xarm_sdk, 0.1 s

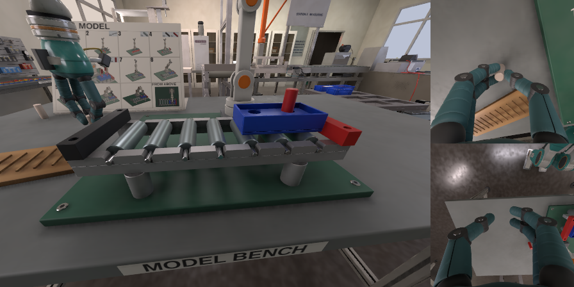R 300 -398 191, 0 0 -100, -16 99 0, 26, tips 0 -22 146, 12 21 147, -12 21 146. L 491 311 25, 2 6 -100, -34 -94 -6, 5, tips 0 11 145, 12 -11 147, -12 -12 146. Base. Head 3 30. Camera 188 5 139, 87 5 -50, 6 -100 0
right.set_servo_cartesian([300.3, -397.6, 191.3, 179.9, -0.1, -170.5])
right.set_gripper_position(172)
right.move_thumb(0.0, -22.0, 145.8)
right.move_index(11.5, 20.7, 146.6)
right.move_middle(-11.5, 20.5, 146.5)
left.set_servo_cartesian([491.1, 311.5, 24.9, -176.6, -0.1, -20.2])
left.set_gripper_position(35)
left.move_thumb(0.0, 10.5, 145.1)
left.move_index(11.5, -11.4, 146.5)
left.move_middle(-11.5, -12.2, 146.3)
base.move(0.0, 0.0, 0.0)
head.move(3.4, 29.9)

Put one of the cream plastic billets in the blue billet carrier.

right.set_servo_cartesian([300.6, -397.5, 191.5, 179.9, -0.1, -170.5])
right.move_thumb(0.0, -22.0, 145.9)
right.move_index(11.5, 20.3, 146.6)
right.move_middle(-11.5, 20.1, 146.5)
left.set_servo_cartesian([489.2, 307.3, 37.4, -176.4, 0.1, -20.2])
left.set_gripper_position(0)
left.move_thumb(0.0, 1.2, 140.6)
left.move_index(11.5, -4.0, 143.0)
left.move_middle(-11.5, -5.7, 143.7)
head.move(3.4, 29.8)
